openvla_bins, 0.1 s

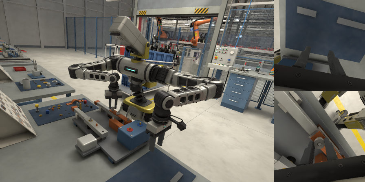R -166 110 1040, -9 94 34, 94 -3 34, 27. L 80 229 632, -10 93 34, -70 18 -69, 45. Base. Camera 588, 10 -93 -34

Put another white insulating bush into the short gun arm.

130 129 128 127 144 135 0 128 128 128 128 128 128 105 128 128 128
